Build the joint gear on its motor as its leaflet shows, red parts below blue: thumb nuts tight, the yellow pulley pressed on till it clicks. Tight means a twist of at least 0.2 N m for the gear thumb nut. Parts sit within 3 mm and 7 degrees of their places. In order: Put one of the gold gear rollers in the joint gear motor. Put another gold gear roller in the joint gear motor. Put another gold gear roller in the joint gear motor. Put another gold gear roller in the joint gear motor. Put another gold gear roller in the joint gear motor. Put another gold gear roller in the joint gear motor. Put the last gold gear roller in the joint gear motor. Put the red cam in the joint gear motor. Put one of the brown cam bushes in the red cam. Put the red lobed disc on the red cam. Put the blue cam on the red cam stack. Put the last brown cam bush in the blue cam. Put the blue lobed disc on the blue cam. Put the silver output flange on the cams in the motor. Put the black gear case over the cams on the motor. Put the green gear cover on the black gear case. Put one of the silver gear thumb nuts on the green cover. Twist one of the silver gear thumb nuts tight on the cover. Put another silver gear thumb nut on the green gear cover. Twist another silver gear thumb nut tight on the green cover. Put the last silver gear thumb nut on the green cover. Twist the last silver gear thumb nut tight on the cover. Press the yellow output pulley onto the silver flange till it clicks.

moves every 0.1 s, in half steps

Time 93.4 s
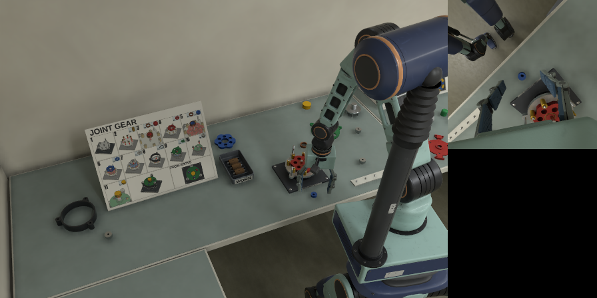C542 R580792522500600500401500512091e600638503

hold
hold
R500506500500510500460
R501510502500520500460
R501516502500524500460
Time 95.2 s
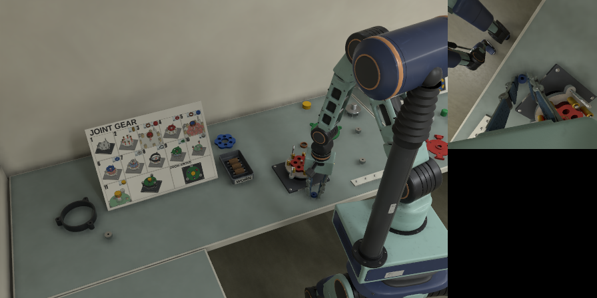C542 R581798522500600500405500530022e595642506

hold
hold
R500496500
R500476500
R500452500500496500500
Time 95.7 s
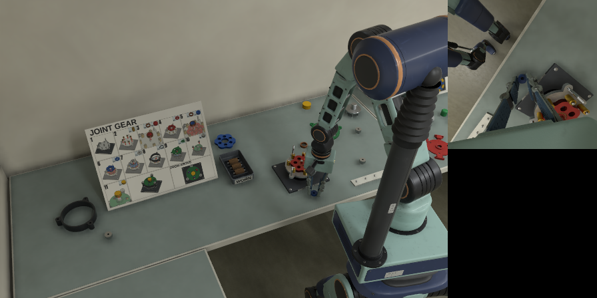C542 R581794522500600500404500530021e597641504

R499426506500480500500
R495414514500462500500
R494432522499440498500
R489460529499422498500e548492503
R487480533499412498500
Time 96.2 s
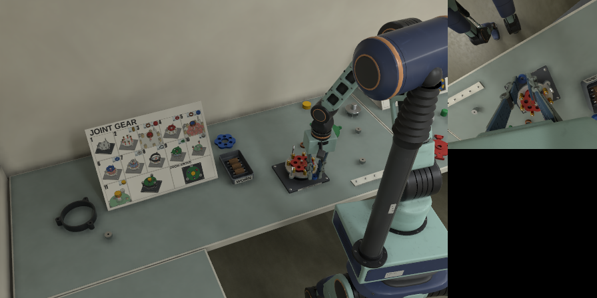C542 R579778527500600500402500479021e611632496

R489488531500412500500
R489492531500410500500
R489492531500412500500
R489492531500410500500
R488490530500412500500
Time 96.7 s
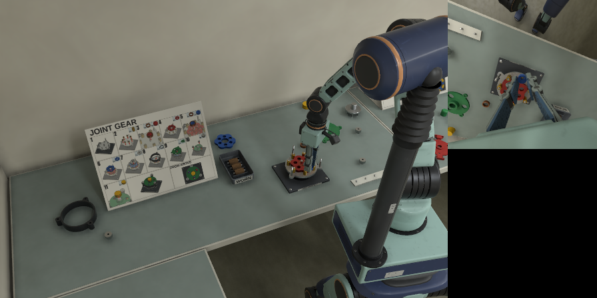C542 R576775535500600500451500413021e619635503

R488490530500412500500
R489490531502410499500
R489492531502410499500
R486492531500410500500e533526536
R488494530500412500500e534530534
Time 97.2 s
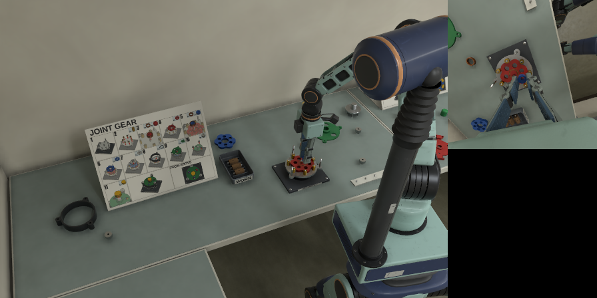C542 R572773544500600500533500406021e626640511

R489496529500416500500e527530532
R490508523500428500500e517530532
R492520522502442499500e510532533
R495528514503464500500e502526526
R498526504501484502500e498518517
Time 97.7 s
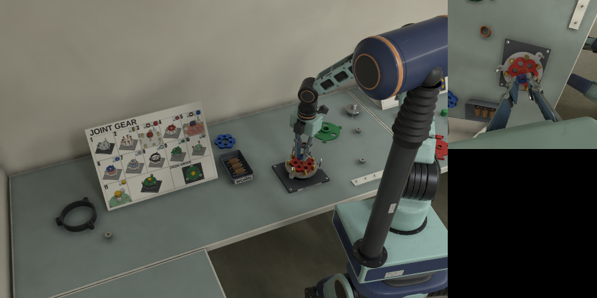C542 R570777549500600500576500435021e631649520

R500514500500496500500
R499504498
R499500498500500500500
hold
hold
hold
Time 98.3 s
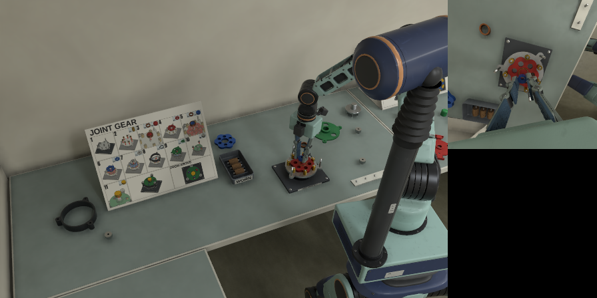C542 R570778549500600500577500436021e630650521

hold
R500504500500496500500
R502510499500494500500
R502512499
R500512500
hold
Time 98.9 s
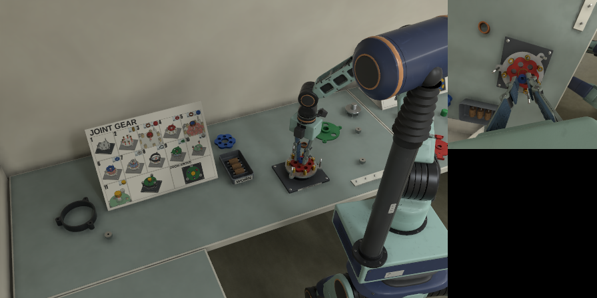C542 R570780549500600500578500438021e630651522

R500502500
hold
hold
R500506500
R500514500
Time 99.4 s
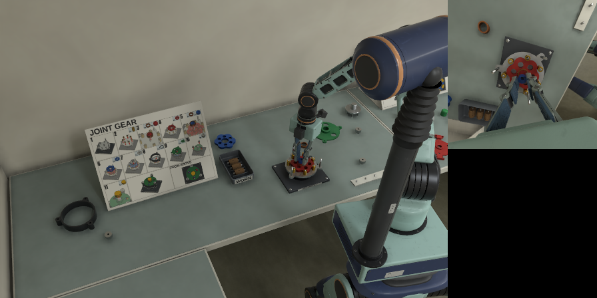C542 R570781549500600500578500438021e630651522

R500514500
R500510500
hold
R500502500
hold
hold
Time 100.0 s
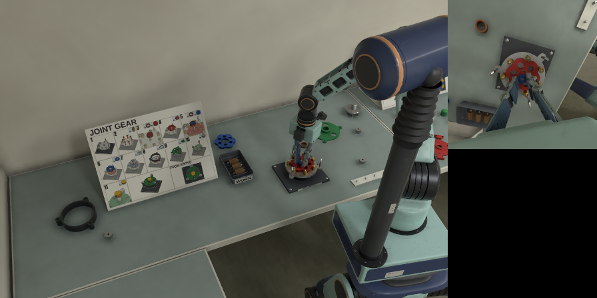C542 R570783549500600500578500438021e629652523

R500502500500500500514
R500502500500500500513
hold
hold
R500486500
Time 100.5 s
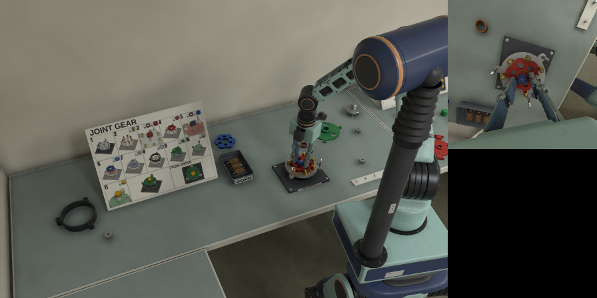C542 R570783549500600500578500438034e629652523

R501464502
R505444516500508500500
R510434543500522500500
R515448569500536500500
R520480588500548500500
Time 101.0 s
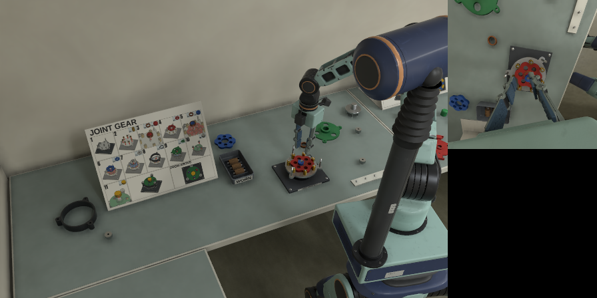C542 R572770557500600501568501427034e632648519

R523508598498554501500
R524518600500554500500
R525530597500552500500
R521550590503548500500e490562546
R518570572503536500500e490564543
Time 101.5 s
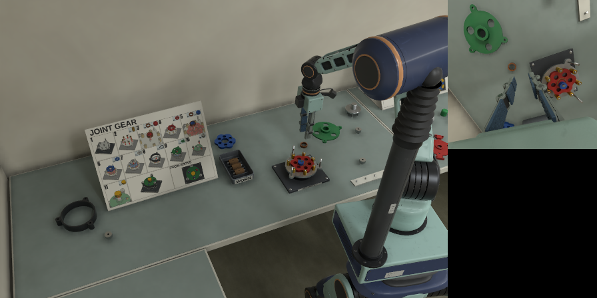C542 R578777583500600499526499403034e630660529

R510580545503522500500e487558535
R503568520503512500500
R501548507
R501526502
R500510500
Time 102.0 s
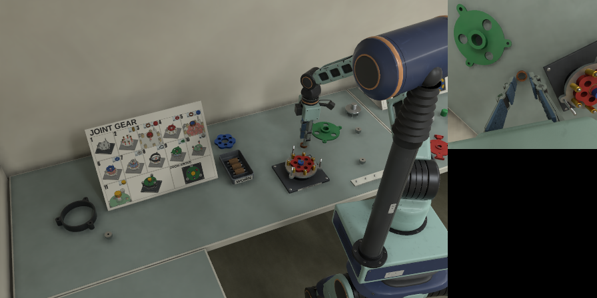C542 R580792589500600500514500401034e628671535

hold
hold
hold
hold
R498512501500500500512
R497522502
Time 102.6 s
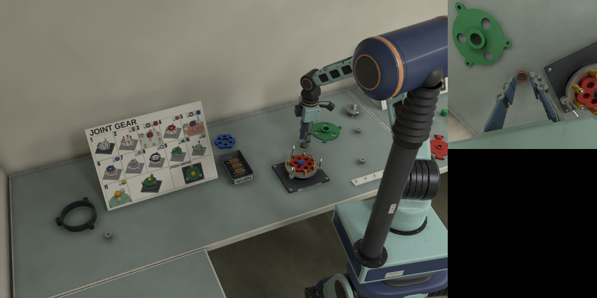C542 R580794589500600500514500401042e628672536

R497526502
R498522501
R498512501
hold
R500500500
hold
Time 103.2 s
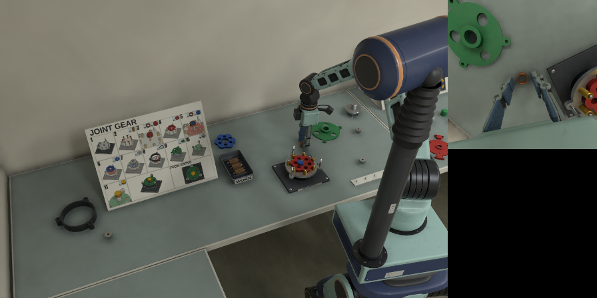C542 R579798590500600500514500401046e627675537

hold
hold
R500500500500500500472
hold
hold
hold
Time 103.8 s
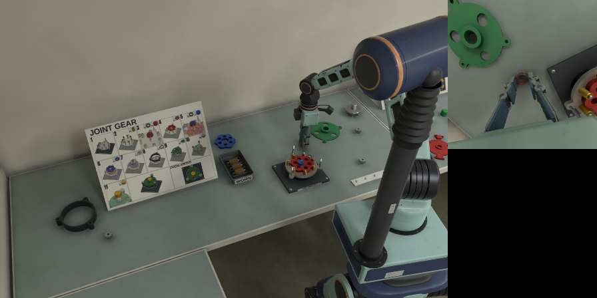C542 R580798590500600500514500401029e627674537

hold
hold
R500488500
R500466500
R497436487
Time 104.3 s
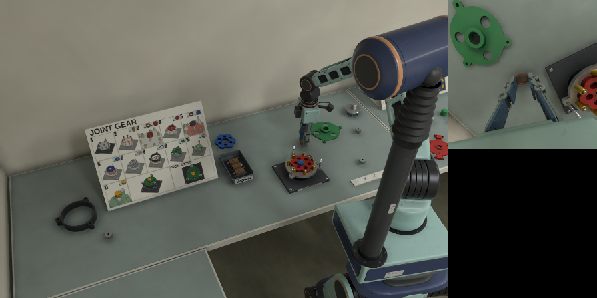C542 R579793590500600500514500401029e627672536

R491412466
R487412437499498498500
R480432409
R474454388497498500500e501430446
R473472380e496440450
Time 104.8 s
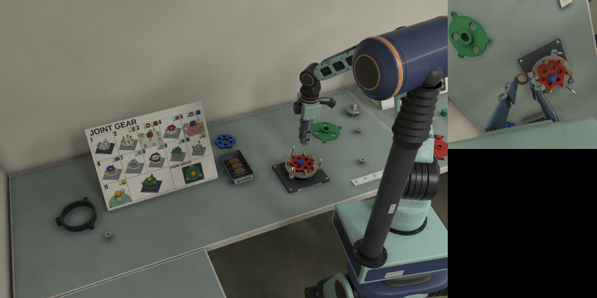C542 R575774567500600501516501401029e628652523

R476488390497498500500e490452457
R479504408
R484518434
R490524465
R497520487
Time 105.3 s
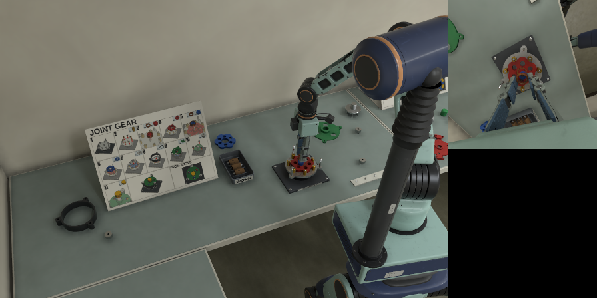C542 R570777549500600500516500401029e624645516

R499512496
hold
hold
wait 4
R500506500500498500500
R500512500
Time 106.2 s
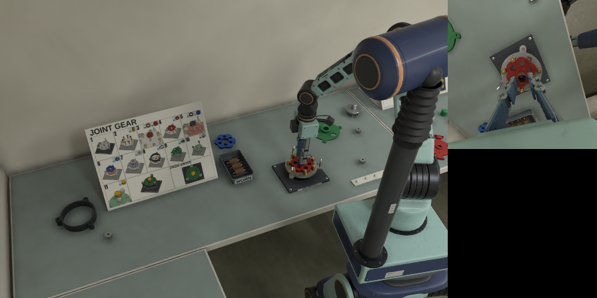C542 R570779549500600500517500401029e623645517

R498516501
R498516501
R500518500
R500516500
R500510500
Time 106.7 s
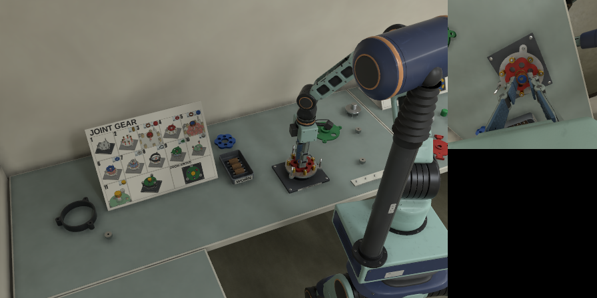C542 R570783549500600500517500402029e622648519

hold
hold
R500502500500500500514
R500502500500500500509
hold
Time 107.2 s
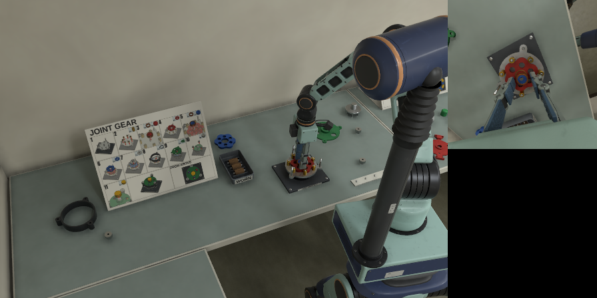C542 R570783549500600500517500401038e622648519

hold
R498486501
R494466502500502500500
R471460515500510500500
R433470534500520500500
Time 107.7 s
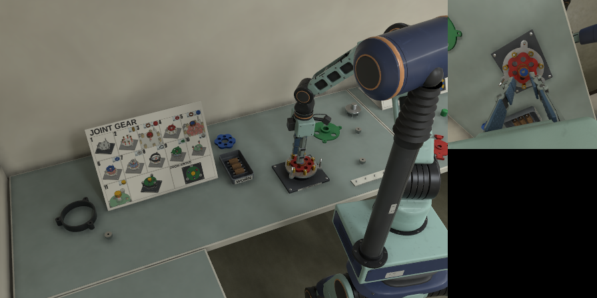C542 R566777551500600500512500401038e622646518

R403490547500526500500
R390502554500530500500
R390508554500532500500
R389510556501532502500e425566530
R389512556501530502500
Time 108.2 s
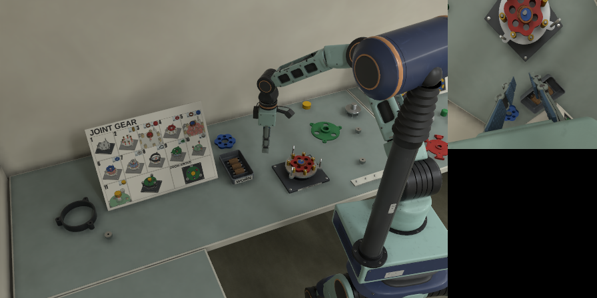C542 R536778566500600499484499401038e602660526

R392516553503530500500
R401530549503528500500
R425548538504522502500
R454552525502514503500
R480540513
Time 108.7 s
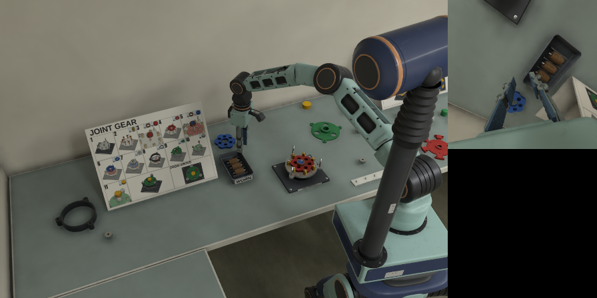C542 R516788576501600499465499407038e583682529

R494524505
R498510501
hold
hold
R501500502
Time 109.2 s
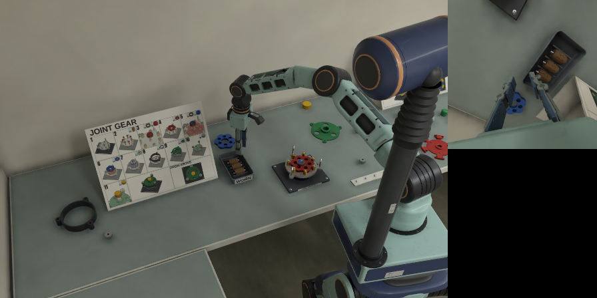C542 R516790576500600500465500406038e582684529

hold
hold
B508504500
B521512500
B534520500
B542525500
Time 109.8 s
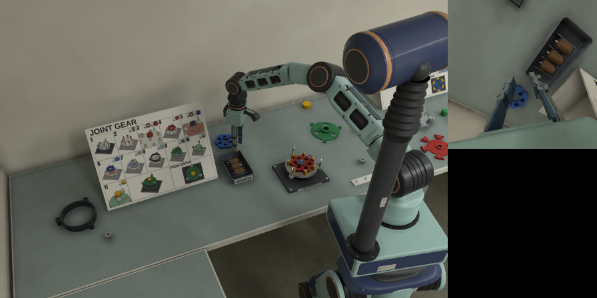C542 R510790583500600500465500406038e576684536

B544526500
B538522500
B527515500
B513507500
hold
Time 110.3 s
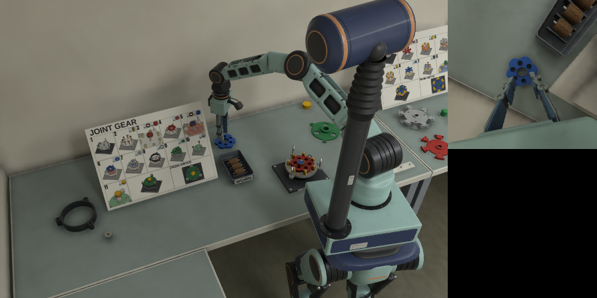C542 R497790599500600499465500406038e563685552

hold
hold
hold
hold
hold
R500500500500500500540
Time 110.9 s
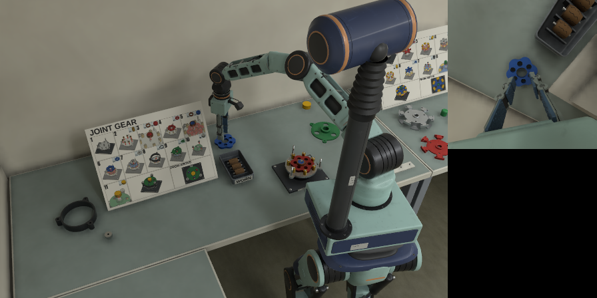C542 R498790598500600500465500406038e564684552

R500500500500500500540
R500500500500500500540
R500500500500500500540
R500500500500500500540
R500500500500500500529
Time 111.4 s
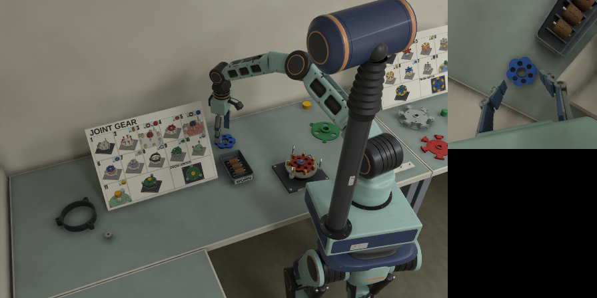C542 R498790598500600500465500406093e564684552

hold
hold
hold
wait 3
R500522500
R500544500
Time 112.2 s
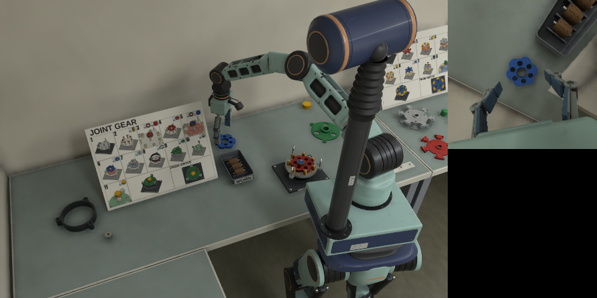C542 R498791598500600500465500406108e563685552

R502548499
R500534500
R500518500
hold
hold
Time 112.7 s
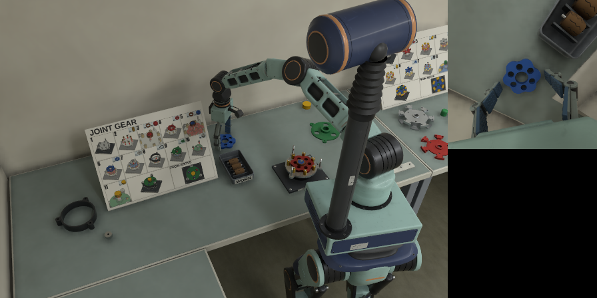C542 R498799598500600500465500406108e562690552

hold
hold
R499500498500500500470
hold
R500500500
hold
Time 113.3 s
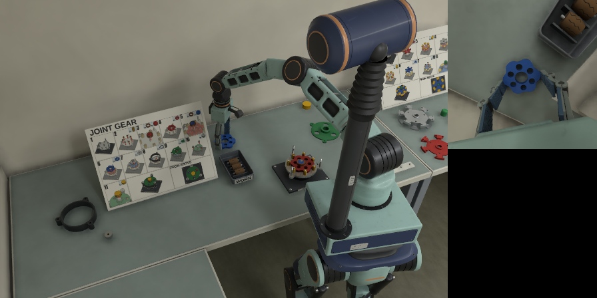C542 R498799598500600500465500406088e562690552

hold
hold
R500486500
R500464500
R511434491500498500500
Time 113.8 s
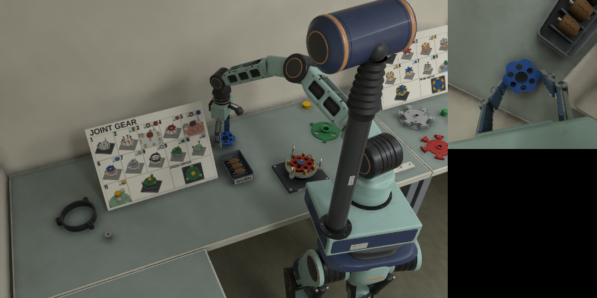C542 R498794598500600500465500406088e563687552

R531412478500496500500
R556414462500494500500
R583438444499492498500
R599462431498488497500
R605476426496488498500e580418473
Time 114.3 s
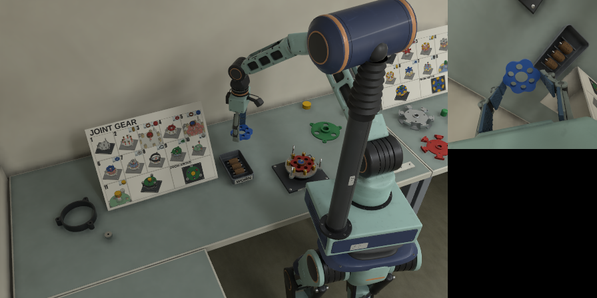C542 R517777585500600501472501404088e578661546

R608484427496488498500e580426469
R608486427497488500500e573432461
R608486424499488498500
R606486425498488497500
R606488428496488498500
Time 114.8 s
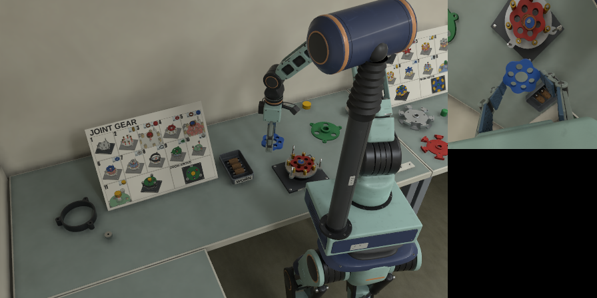C542 R546773565500600501483501401088e597641534

R606488428496488498500
R599492431499488498500
R582502442499490498500
R559512459
R533520477499496498500
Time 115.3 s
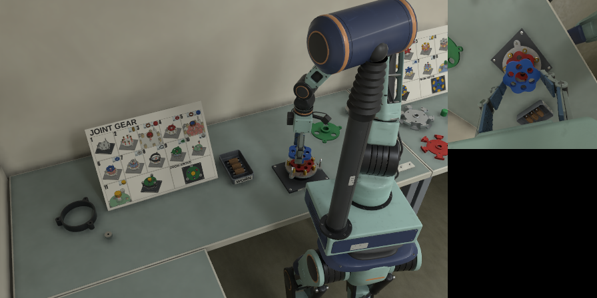C542 R568773550500600501491501400088e608631520

R514518492499498498500
hold
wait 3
R500500500
hold
hold
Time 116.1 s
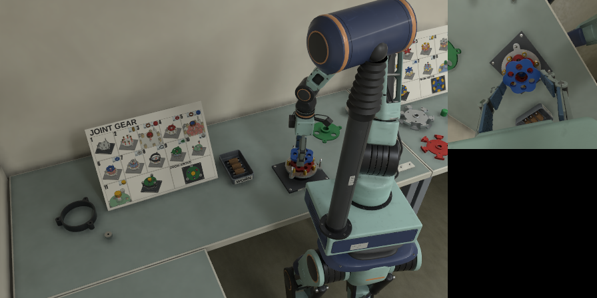C542 R569775549500600500492500400088e608632521

R499512498
R499526498
R499528498500498500500
R500524500
R502518499
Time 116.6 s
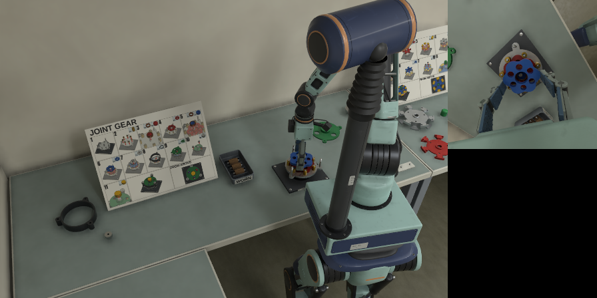C542 R569781549500600500492500400088e606634525

R500514500
hold
hold
hold
R500506500
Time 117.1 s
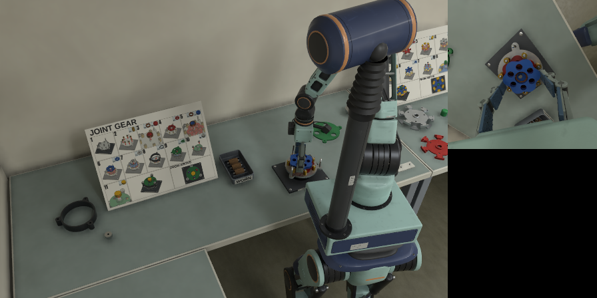C542 R569783549500600500492500400088e605635527

R500512500
R500510500
hold
R500500500
hold
R500502500500500500514
